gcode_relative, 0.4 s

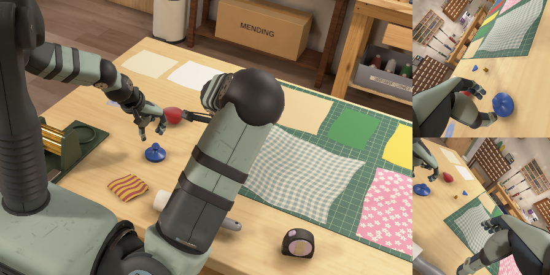R 545 -138 208, 0 0 -100, 100 0 0, 81, tips 13 -10 103, 18 89 104, 3 90 105, -11 90 102. L 639 120 82, 0 0 -100, -93 38 0, 39, tips 13 -14 105, 20 -65 105, 5 -65 105, -8 -34 56. Camera -358 -437 967, 73 29 -61, 43 -90 9

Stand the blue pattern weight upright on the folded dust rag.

T2 G91 G1 X4.7 Y-4.8 Z-10.2 A0.0 B0.0 C0.0 S38.7
